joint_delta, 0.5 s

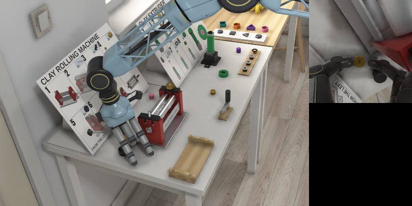R joints 16 75 20 52 -26 66 -113, 898 -130 7, -16 -5 -99, -46 89 3, 33, tips 0 -29 158, 30 125 157, 0 27 160, -30 125 157. Torso joints 530. Base. Camera 706 915 917, 7 -80 -59, -100 -1 -9

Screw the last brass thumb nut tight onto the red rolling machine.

R500501499503499495501476t500506498i500492507m500490497r500492507 B500500500
